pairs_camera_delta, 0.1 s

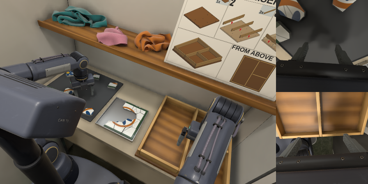R 209 210 600, -12 71 70, 91 36 -21, 110. L -295 14 904, -11 71 70, 88 -26 39, 70. Base. Camera 717, 12 -70 -70

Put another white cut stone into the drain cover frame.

R: rotation rx=+0.1 ry=+0.1 rz=-0.1 | L: position x=-48 y=-8 z=+1 rotation rx=+1.4 ry=-6.9 rz=-6.4 | base forward=+0 left=+0 turn_left=+0.0
